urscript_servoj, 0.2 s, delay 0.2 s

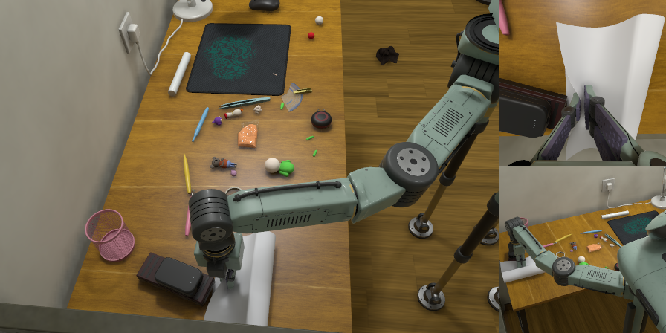R joints -62 91 80 46 -84 -98 -72, 760 435 31, 0 0 -100, -100 2 0, 5. Torso joints 543. Camera 615 789 888, 12 -60 -79, -99 -11 -7
servoj([-1.0777, 1.5894, 1.4035, 0.7960, -1.4672, -1.7049, -1.2596])
rq_move(245)
set_torso([0.543])

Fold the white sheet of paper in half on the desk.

servoj([-1.2078, 1.5510, 1.3931, 0.9977, -1.4857, -1.5947, -1.3273])
rq_move(213)
set_torso([0.540])
